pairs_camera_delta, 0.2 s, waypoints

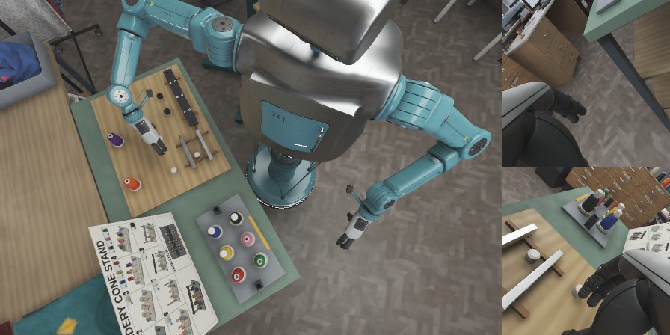R -349 -92 913, 3 31 95, 51 81 -28, 42, tips 15 18 124, 21 76 125, 4 76 125. L 357 236 903, 3 31 95, 41 -87 27, 96, tips 15 12 123, 21 -106 124, 4 -106 125. Base. Camera 928, -3 -31 -95

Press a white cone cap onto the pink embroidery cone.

R: position x=-29 y=-36 z=+20 rotation rx=+0.4 ry=-0.4 rz=-0.3 grip=+1 thumb thumb_x=+0 thumb_y=+0 thumb_z=+0 index index_x=+0 index_y=+0 index_z=+0 middle middle_x=+0 middle_y=+1 middle_z=+0 | L: position x=+0 y=+0 z=+0 | base forward=+0 left=+0 turn_left=+0.0
